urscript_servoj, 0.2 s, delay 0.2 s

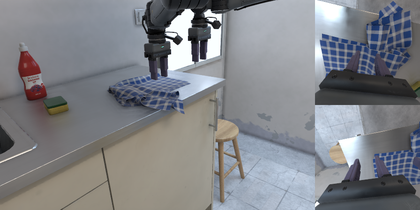R joints -24 9 -20 112 3 -87 21, 269 -156 1021, 0 0 -100, 3 100 1, 44. L joints -4 4 -36 90 -4 -85 38, 325 38 985, 0 0 -100, 3 100 0, 44. Torso joints 755. Base. Camera -250 647 1203, 65 -66 -38, -73 -68 -7
servoj([-0.4105, 0.1507, -0.3404, 1.9627, 0.0445, -1.5231, 0.3585]) # right
rq_move(135) # right
servoj([-0.0741, 0.0627, -0.6299, 1.5765, -0.0627, -1.4804, 0.6611]) # left
rq_move(135) # left
set_torso([0.755])
set_base([0.000, 0.000, 0.0000])

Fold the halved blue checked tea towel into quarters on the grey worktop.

servoj([-0.4112, 0.1489, -0.3399, 1.9622, 0.0440, -1.5225, 0.3575]) # right
servoj([-0.0743, 0.0638, -0.6306, 1.5779, -0.0627, -1.4816, 0.6614]) # left
set_base([0.008, -0.091, 0.0033])
